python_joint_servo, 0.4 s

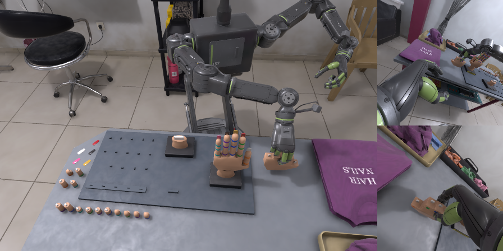R joints 98 -7 -96 55 -116 82 -100, 616 69 111, 0 -1 -100, 96 -28 0, 22, tips 14 28 124, 23 65 125, 7 66 125, -10 43 56, -22 42 51. L joints 59 120 -77 115 -2 45 156, 320 381 178, 10 -89 -45, -99 -11 -1, 50, tips 15 -14 124, 24 -79 125, 6 -80 126, -10 -40 66, -22 -39 60. Torso joints 331. Base. Camera 1055 -335 871, -65 10 -75, 19 98 -4
right.servo_j([1.711, -0.119, -1.682, 0.952, -2.024, 1.427, -1.742])
right.gripper.move(0.022)
right.move_thumb(0.014, 0.028, 0.124)
right.move_index(0.023, 0.065, 0.125)
right.move_middle(0.007, 0.066, 0.125)
right.move_ring(-0.010, 0.043, 0.056)
right.move_little(-0.022, 0.042, 0.051)
left.servo_j([1.024, 2.102, -1.338, 2.007, -0.040, 0.789, 2.720])
left.gripper.move(0.050)
left.move_thumb(0.015, -0.014, 0.124)
left.move_index(0.024, -0.079, 0.125)
left.move_middle(0.006, -0.080, 0.126)
left.move_ring(-0.010, -0.040, 0.066)
left.move_little(-0.022, -0.039, 0.060)
torso.move(0.331)
base.move(0.000, 0.000, 0.000)

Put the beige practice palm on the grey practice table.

right.servo_j([1.628, -0.112, -1.643, 0.969, -2.125, 1.424, -1.721])
right.gripper.move(0.008)
right.move_thumb(0.017, 0.052, 0.116)
right.move_index(0.022, 0.052, 0.122)
right.move_middle(0.006, 0.054, 0.121)
right.move_little(-0.021, 0.041, 0.051)
left.servo_j([1.025, 2.102, -1.339, 2.006, -0.040, 0.791, 2.720])
left.move_thumb(0.015, -0.013, 0.124)
left.move_middle(0.006, -0.080, 0.125)
left.move_ring(-0.010, -0.040, 0.065)
left.move_little(-0.021, -0.040, 0.059)
